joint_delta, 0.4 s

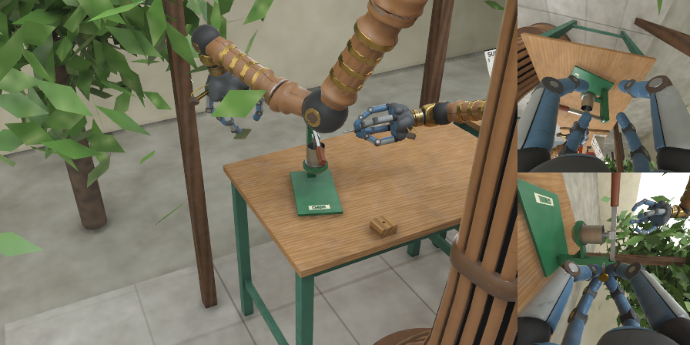R joints -63 -12 57 72 106 -59 -68, 574 -65 1000, 46 87 -14, 67 -24 70, 13, tips 0 -17 178, 17 0 179, 0 15 178, -16 -1 179. L joints 21 22 -3 87 21 -112 -142, 671 337 1119, 2 -32 -95, 67 71 -23, 80, tips 0 50 179, 50 -1 179, 0 -50 179, -50 0 179. Torso joints 713. Base. Camera -641 1019 1854, 74 -41 -54, -51 -86 -4

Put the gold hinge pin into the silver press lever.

R528654697392350319450487t500509495i484500491m500487493r515499492 L500500500500500500500501t500499500i500500500m500500500r500500500 B500500500
